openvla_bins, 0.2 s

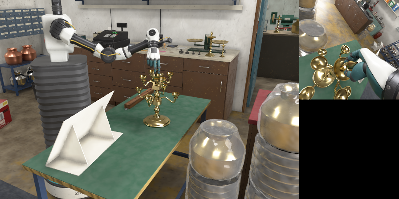R 39 -170 1523, 0 93 37, 3 37 -93, 18, tips 14 29 124, 29 62 126, 6 60 124, -10 43 56, -22 42 51. Base. Camera 740, -1 -93 -37

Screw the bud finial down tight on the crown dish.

128 128 128 128 128 128 10 119 101 142 133 144 135 128 138 133 128 128 128 128 128 128 128 128 128
